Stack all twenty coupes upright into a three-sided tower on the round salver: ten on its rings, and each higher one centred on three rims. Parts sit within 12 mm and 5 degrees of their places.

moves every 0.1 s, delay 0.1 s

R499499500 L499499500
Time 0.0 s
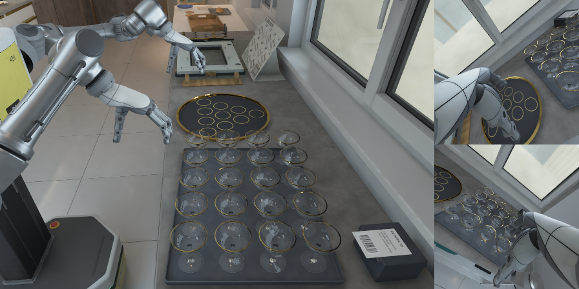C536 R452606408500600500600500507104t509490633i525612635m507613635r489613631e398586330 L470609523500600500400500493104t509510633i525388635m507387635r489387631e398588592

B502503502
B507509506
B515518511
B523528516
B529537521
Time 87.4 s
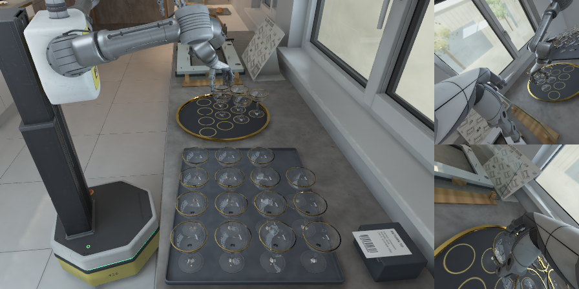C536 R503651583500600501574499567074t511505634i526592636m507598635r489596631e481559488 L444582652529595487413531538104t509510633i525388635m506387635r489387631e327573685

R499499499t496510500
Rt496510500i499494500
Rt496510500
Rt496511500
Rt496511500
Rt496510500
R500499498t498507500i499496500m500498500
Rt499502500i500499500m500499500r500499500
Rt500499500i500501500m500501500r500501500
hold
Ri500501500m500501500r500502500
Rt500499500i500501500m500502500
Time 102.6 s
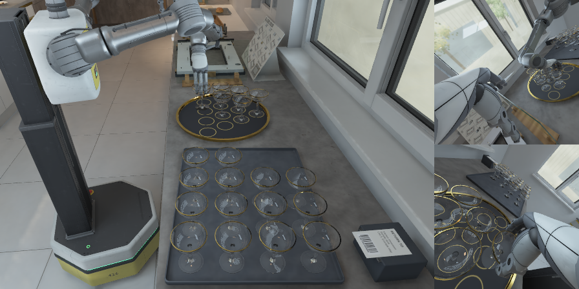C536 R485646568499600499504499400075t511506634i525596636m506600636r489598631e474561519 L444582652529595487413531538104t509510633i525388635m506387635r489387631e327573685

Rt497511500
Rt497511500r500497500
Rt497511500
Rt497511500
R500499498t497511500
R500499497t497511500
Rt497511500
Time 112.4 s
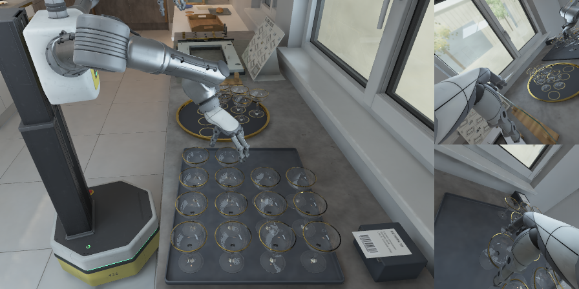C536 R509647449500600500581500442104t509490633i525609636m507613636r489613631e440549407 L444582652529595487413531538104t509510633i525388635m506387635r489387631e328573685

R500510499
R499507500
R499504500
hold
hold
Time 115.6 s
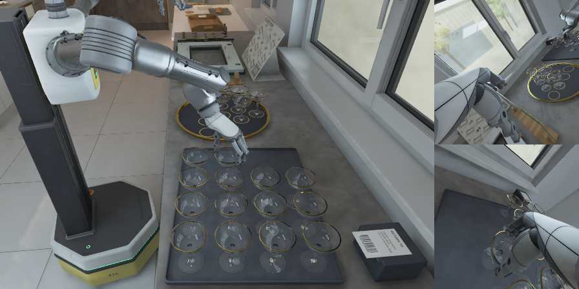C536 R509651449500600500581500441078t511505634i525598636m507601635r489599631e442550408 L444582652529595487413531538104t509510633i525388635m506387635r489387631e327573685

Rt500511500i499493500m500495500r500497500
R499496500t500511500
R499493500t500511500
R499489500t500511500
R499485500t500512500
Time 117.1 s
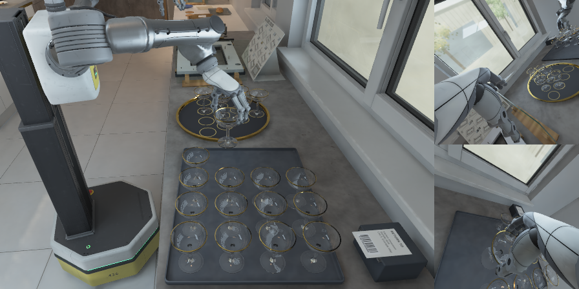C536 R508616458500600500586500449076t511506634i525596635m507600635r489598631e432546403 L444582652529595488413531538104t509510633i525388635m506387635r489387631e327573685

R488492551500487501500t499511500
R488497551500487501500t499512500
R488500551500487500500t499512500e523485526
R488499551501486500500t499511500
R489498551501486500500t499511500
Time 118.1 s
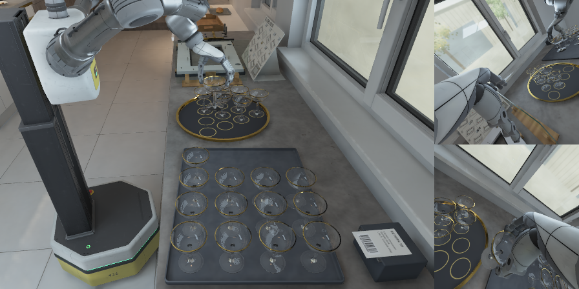C536 R496613511500600499600500493076t511506634i525596635m507600635r489598631e454532431 L444582652529595487413531538104t509510633i525388635m506387635r489387631e328573685

R489500549501486500500t498511500e517493537
R490499547501487500500t498512500
R490499546501487500500t498512500
R490499547501486500500t498511500
R489498549501486500500t498511500e512498539
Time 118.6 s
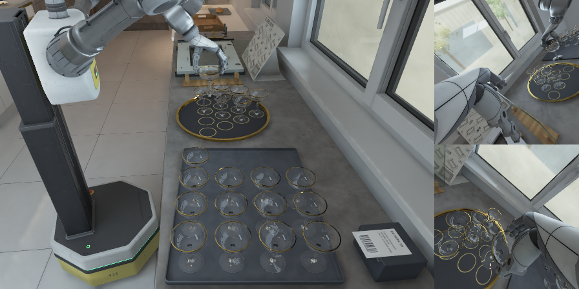C536 R491613537500600499598500518076t511506634i525596635m507600635r489598631e463529450 L444582652529595487413531538104t509510633i525388635m506387635r489387631e328573685

R487497550501487500500t498511500
R486497551501487500500t498511500
R487499550501487500500t498511500
R487499550501486500500t497511500e507503541
R487498550501487499500t497511500
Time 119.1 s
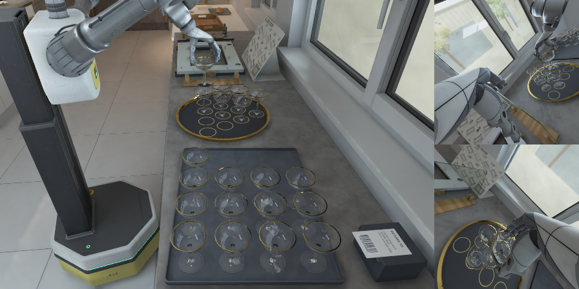C536 R484613564499600499591501541076t511505634i525596635m507600635r489598631e468528471 L444582652529595487413531538104t509510633i525388635m506387635r489387631e327573685

R489498549502487499500t497511500
R491501547502487500500t497512499
R492507543501488500500t497512499
R494514537501490500500t497511500r501497500
R497522526501493499500t497511500e504517527
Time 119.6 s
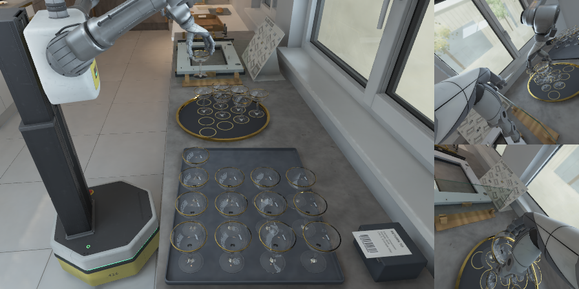C536 R479615589500600499580501561076t511506634i525596635m507600635r489598631e471532491 L444582652529595487413531538104t509510633i525388635m506387635r489387631e327573685

R500529515502496499500t497511500
R502531504502498500500t497511500
R503531496501498500500t497511500m500497500
R503528493t497511500
R502524495t497512500
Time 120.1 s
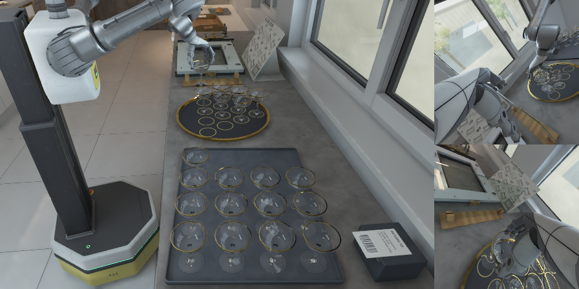C536 R480631595500600500575500566076t511505634i525596635m507600635r489598631e474541500 L444582652529595487413531538104t509510633i525388635m506387635r489387631e328573685

R501521497t497512500
R501520497500499500500t497511500
R501517496t496511500
R501514495t496511500
R500511496t496512500e502506504
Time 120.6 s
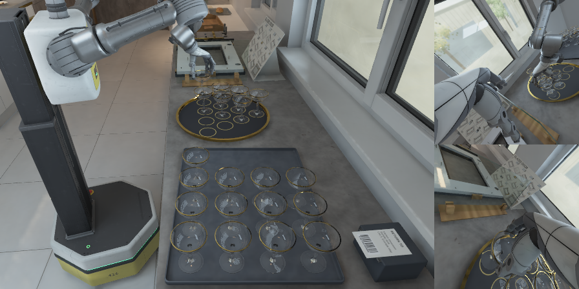C536 R481642594500600500575501567076t511505634i525596635m507600635r489598631e476548501 L444582652529595487413531538104t509510633i525388635m506387635r489387631e327573685

R500509497t496512500
R499506498t496511500
R499503498500499499500t496511499
R499500498t496511499
Rt496511500
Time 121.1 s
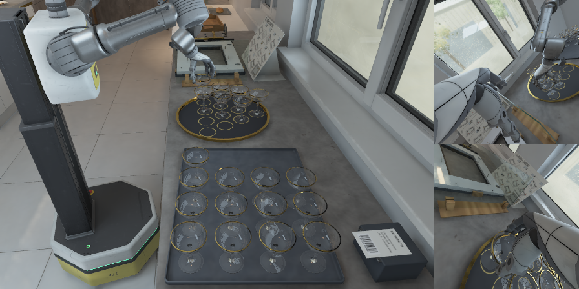C536 R481646593500600500574500567076t511506634i525596635m507600635r489598631e477550502 L444582652529595487413531538104t509510633i525388635m506387635r489387631e327573685

R499499499t496511500
Rt496511500
R499499499t496511500
R500500498t496511500
R500501497501501501500t496511500
R500502496t496511500
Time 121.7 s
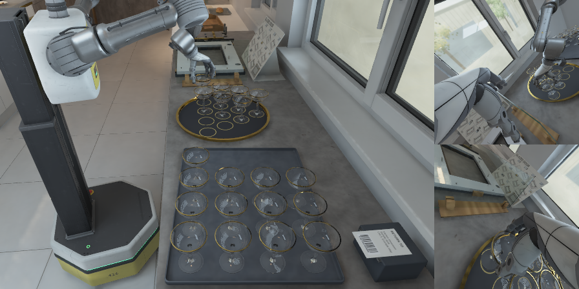C536 R481646593500600500574500567076t511505634i525596635m507600635r489598631e477550502 L444582652529595487413531538104t509510633i525388635m506387635r489387631e327573685

R500503496t496511500
R500504496t496512499
R500504497t496512499
R500504497t496511500
R500503497t495511500
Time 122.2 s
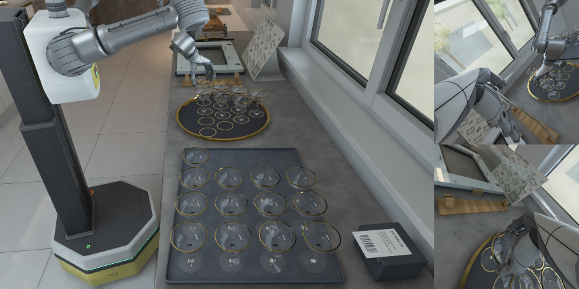C536 R481648591499600500575500567076t511506633i525596635m507600635r489598631e478552501 L444582652529595487413531538104t509510633i525388635m506387635r489387631e327573685

R499502498t495511500
R499502499t495511500
R500502499t495511500i500494501
R500501499t495511499
Rt495512499m501497500
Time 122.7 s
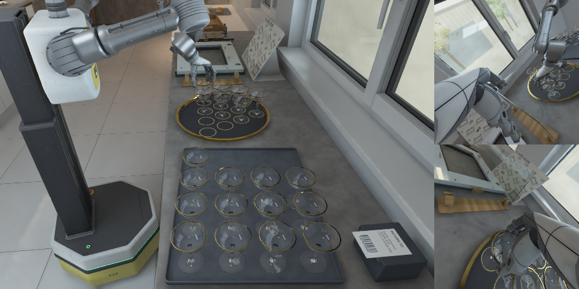C536 R481650591499600500575500567076t511505634i525596636m507600635r489598631e478553501 L444582652529595487413531538104t509510633i525388635m506387635r489387631e327573685

R499500499t495512500
R499501498t495511500
R499501498t495511500m500497500
R499499499t495512500r500498500
Rt495512500
Rt495512500
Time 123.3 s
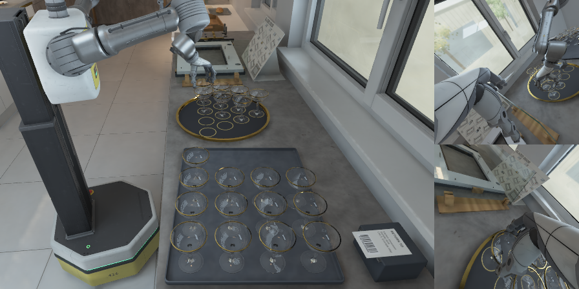C536 R481651591500600500575500567076t511505634i525596636m507600635r489598631e478554501 L444582652529595487413531538104t509510633i525388635m506387635r489387631e327573685

Rt495512499
Rt495512499
Rt495511500
Rt496511500
Rt498505500i500497500m500499500r500499500
Rt500501500i500501500m500501500r500501500
Rt500499500
Ri500501500m500501500r500501500
Rt500499500i500501500m500501500r500501500
Rt500499500i500502500m500502500r500502500
Rt499495500i500505500m500505500r500505500
Rt499491500i499509500m500508500r500508500
Rt498490500i499510500m499509500r500509500
Rt499492499i499505500r500507500
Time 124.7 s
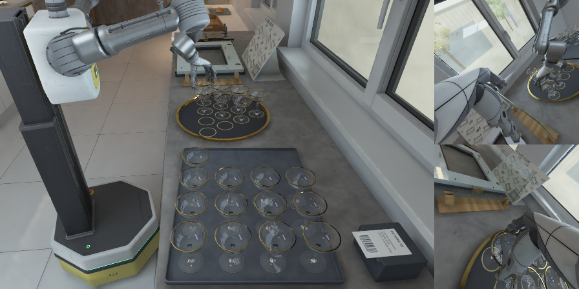C536 R481651591499600500575500567095t510496634i525606636m507608635r489606631e478554501 L444582652529595487413531538104t509510633i525388635m506387635r489387631e327573685

Ri500504499r500505500
Ri500503499m500501500
Rt500499500
hold
hold
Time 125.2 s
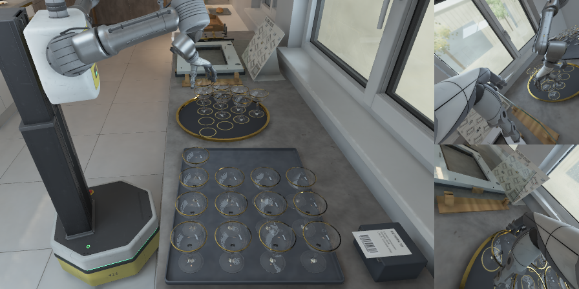C536 R481651591499600500575500567104t509490633i525612635m507612635r489613631e478554501 L444582652529595487413531538104t509510633i525388635m506387635r489387631e327573685

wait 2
R499497499
R499495499
R499493499
R499491499
R498488499
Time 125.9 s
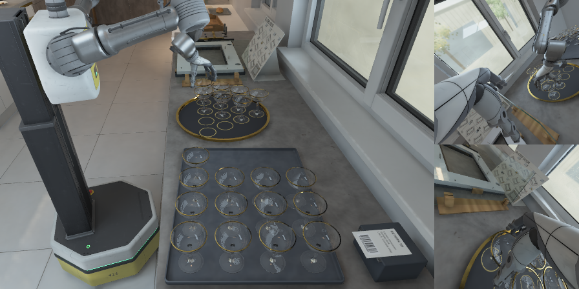C536 R481649591500600500575500566104t509490633i525612635m507612635r489613631e478553501 L444582652529595487413531538104t509510633i525388635m506387635r489387631e327573685

R498485499
R499483498
R500484497
R500486498499500500500
R500490499
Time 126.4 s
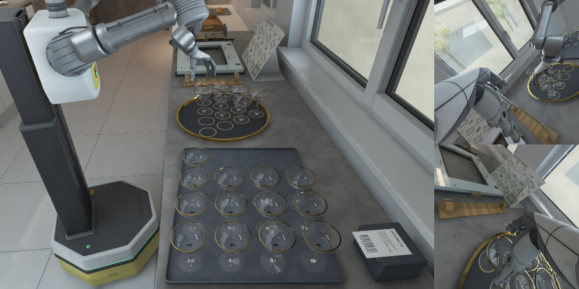C536 R481642591500600500575500566104t509490633i525612635m507612635r489613631e477548499 L444582652529595487413531538104t509510633i525388635m506387635r489387631e327573685

R499493500
hold
hold
hold
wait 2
R499499498
